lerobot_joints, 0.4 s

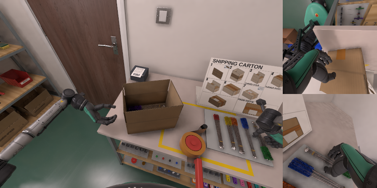R joints 80 77 -124 84 -131 65 -38, 346 -614 845, 11 -7 -99, -28 -96 3, 37, tips 14 21 125, 21 73 126, 4 73 125, -12 74 122, -27 76 110. L joints 24 38 -28 76 -79 88 -56, 442 143 928, 16 -99 -3, 54 6 84, 36, tips 15 -21 124, 21 -72 125, 4 -72 125, -12 -73 122, -28 -74 109. Torso joints 372. Base. Head 0 45. Camera 91 0 1431, 69 0 -72, 0 -100 0
{"right_j1.pos": 80.5, "right_j2.pos": 76.7, "right_j3.pos": -124.2, "right_j4.pos": 84.5, "right_j5.pos": -131.0, "right_j6.pos": 64.5, "right_j7.pos": -38.0, "right_grip.pos": 39, "right_thumb_x.pos": 14.5, "right_thumb_y.pos": 21.0, "right_thumb_z.pos": 124.6, "right_index_x.pos": 20.8, "right_index_y.pos": 73.4, "right_index_z.pos": 125.6, "right_middle_x.pos": 4.2, "right_middle_y.pos": 73.2, "right_middle_z.pos": 125.2, "right_ring_x.pos": -12.2, "right_ring_y.pos": 73.6, "right_ring_z.pos": 122.1, "right_little_x.pos": -27.4, "right_little_y.pos": 75.9, "right_little_z.pos": 109.6, "left_j1.pos": 24.3, "left_j2.pos": 37.5, "left_j3.pos": -28.1, "left_j4.pos": 75.7, "left_j5.pos": -78.9, "left_j6.pos": 88.0, "left_j7.pos": -55.6, "left_grip.pos": 38, "left_thumb_x.pos": 15.0, "left_thumb_y.pos": -21.0, "left_thumb_z.pos": 124.5, "left_index_x.pos": 20.8, "left_index_y.pos": -71.9, "left_index_z.pos": 125.3, "left_middle_x.pos": 4.1, "left_middle_y.pos": -72.4, "left_middle_z.pos": 124.9, "left_ring_x.pos": -12.2, "left_ring_y.pos": -73.2, "left_ring_z.pos": 121.6, "left_little_x.pos": -28.0, "left_little_y.pos": -74.2, "left_little_z.pos": 109.3, "t1.pos": 371.9, "forward.pos": 0.0, "left.pos": 0.0, "turn_left.pos": 0.0, "pan.pos": 0.0, "tilt.pos": 45.0}

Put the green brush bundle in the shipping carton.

{"right_j1.pos": 80.4, "right_j2.pos": 76.5, "right_j3.pos": -124.3, "right_j4.pos": 84.3, "right_j5.pos": -131.0, "right_j6.pos": 64.4, "right_j7.pos": -37.9, "right_grip.pos": 19, "right_thumb_x.pos": 15.1, "right_thumb_y.pos": 31.3, "right_thumb_z.pos": 124.8, "right_index_x.pos": 20.8, "right_index_y.pos": 62.5, "right_index_z.pos": 125.6, "right_middle_x.pos": 4.2, "right_middle_y.pos": 64.1, "right_middle_z.pos": 125.2, "right_ring_x.pos": -12.2, "right_ring_y.pos": 62.7, "right_ring_z.pos": 121.6, "right_little_x.pos": -27.3, "right_little_y.pos": 69.5, "right_little_z.pos": 109.6, "left_j1.pos": 24.3, "left_j2.pos": 37.5, "left_j3.pos": -28.1, "left_j4.pos": 75.7, "left_j5.pos": -78.9, "left_j6.pos": 88.0, "left_j7.pos": -55.5, "left_grip.pos": 37, "left_thumb_x.pos": 14.9, "left_thumb_y.pos": -20.7, "left_thumb_z.pos": 124.5, "left_index_x.pos": 20.9, "left_index_y.pos": -72.3, "left_index_z.pos": 125.1, "left_middle_x.pos": 4.1, "left_middle_y.pos": -72.5, "left_middle_z.pos": 124.9, "left_ring_x.pos": -12.2, "left_ring_y.pos": -72.7, "left_ring_z.pos": 121.6, "left_little_x.pos": -27.9, "left_little_y.pos": -74.4, "left_little_z.pos": 109.3, "t1.pos": 371.8, "forward.pos": 0.0, "left.pos": 0.0, "turn_left.pos": 0.0, "pan.pos": 0.0, "tilt.pos": 45.0}
